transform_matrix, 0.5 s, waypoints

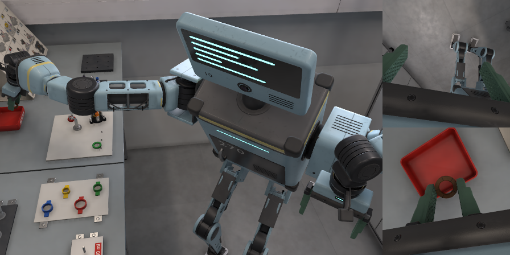R 329 -868 85, 14 -35 -93, -92 -40 0, 32. L 319 292 244, 0 0 -100, 0 -100 0, 110. Base. Camera 909 260 951, -65 -38 -66, -53 85 3
right matrix: 0.369 -0.918 0.145 0.329 -0.851 -0.396 -0.345 -0.868 0.374 0.004 -0.927 0.085; gripper: 0.032
left matrix: 1.000 0.000 0.001 0.319 0.000 -1.000 -0.002 0.292 0.001 0.002 -1.000 0.244; gripper: 0.110
base: 0.000 0.000 0.000

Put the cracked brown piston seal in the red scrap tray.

right matrix: 0.360 -0.918 0.165 0.359 -0.833 -0.396 -0.385 -0.898 0.419 0.001 -0.908 0.027; gripper: 0.000
left matrix: 1.000 0.000 0.000 0.319 0.000 -1.000 0.000 0.292 0.000 0.000 -1.000 0.244
